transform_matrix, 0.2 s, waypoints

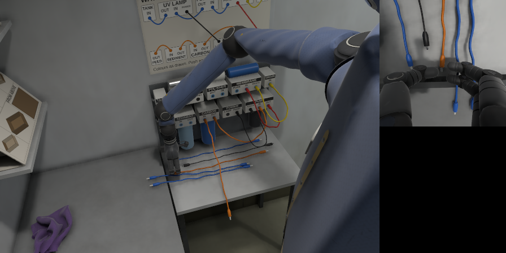R 781 -476 768, 1 -2 -100, -53 85 -2, 17, tips 0 -20 159, 15 19 160, -15 19 160. Base. Camera 152 473 1883, 38 -70 -61, -91 -41 -9
matrix: -0.849 -0.528 0.008 0.781 -0.528 0.849 -0.018 -0.476 0.003 -0.020 -1.000 0.768; gripper: 0.017; thumb: 0.000 -0.020 0.159; index: 0.015 0.019 0.160; middle: -0.015 0.019 0.160
base: 0.000 0.000 0.000

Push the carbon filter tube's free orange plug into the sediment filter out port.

matrix: -0.852 -0.523 -0.019 0.771 -0.524 0.852 0.027 -0.484 0.002 0.033 -0.999 0.745; thumb: 0.000 -0.021 0.159
